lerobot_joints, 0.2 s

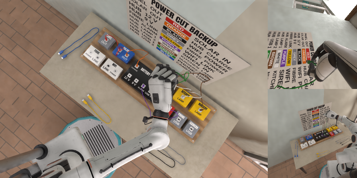R joints 7 13 98 -56 -70 31, 776 136 485, 89 30 -34, -9 86 50, 2, tips 25 49 155, 26 80 157, 9 65 88, -14 61 79, -31 59 72. Torso joints 487. Base. Camera 529 49 1277, 7 13 -99, 86 -51 0
{"j1.pos": 7.1, "j2.pos": 12.5, "j3.pos": 98.1, "j4.pos": -55.9, "j5.pos": -69.5, "j6.pos": 31.2, "grip.pos": 1, "thumb_x.pos": 24.9, "thumb_y.pos": 49.3, "thumb_z.pos": 154.9, "index_x.pos": 26.0, "index_y.pos": 80.2, "index_z.pos": 156.7, "middle_x.pos": 9.2, "middle_y.pos": 64.7, "middle_z.pos": 88.4, "ring_x.pos": -14.2, "ring_y.pos": 60.7, "ring_z.pos": 79.5, "little_x.pos": -31.0, "little_y.pos": 59.5, "little_z.pos": 72.2, "t1.pos": 487.2, "forward.pos": 0.0, "left.pos": 0.0, "turn_left.pos": 0.0}

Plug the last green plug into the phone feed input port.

{"j1.pos": 10.8, "j2.pos": 16.3, "j3.pos": 95.2, "j4.pos": -58.1, "j5.pos": -73.2, "j6.pos": 28.9, "grip.pos": 0, "thumb_x.pos": 25.7, "thumb_y.pos": 59.5, "thumb_z.pos": 150.3, "index_x.pos": 27.9, "index_y.pos": 70.9, "index_z.pos": 152.0, "middle_x.pos": 9.2, "middle_y.pos": 64.7, "middle_z.pos": 88.3, "ring_x.pos": -14.7, "ring_y.pos": 60.4, "ring_z.pos": 79.4, "little_x.pos": -29.9, "little_y.pos": 58.5, "little_z.pos": 72.8, "t1.pos": 487.2, "forward.pos": 0.0, "left.pos": 0.0, "turn_left.pos": 0.0}
